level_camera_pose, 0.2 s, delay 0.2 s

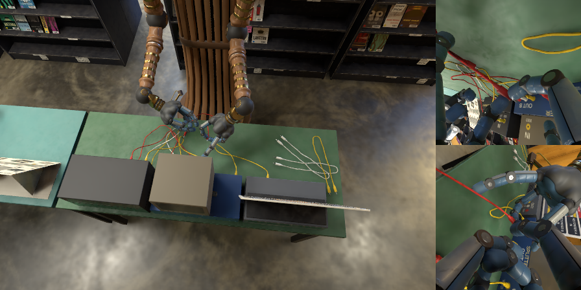R -151 1149 628, 83 40 -40, -18 -48 -86, 0, tips 0 17 152, 17 0 179, 0 -24 111, -17 0 179. L -87 1178 571, -63 76 -17, 77 58 -26, 5, tips 0 13 161, 116 0 177, 1 -12 161, -116 0 177. Base. Camera 2061, -2 91 41, 100 3 0
R462787407583540460482452414000t500500500i500500500m500500500r500500500 L478794393437576483577558474005t500500500i500500500m500500500r500500500 B500500500

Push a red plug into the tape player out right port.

R467790405583540460482451414000t500502500m500499502 L480794392434570472574567494000t500494496m499509494
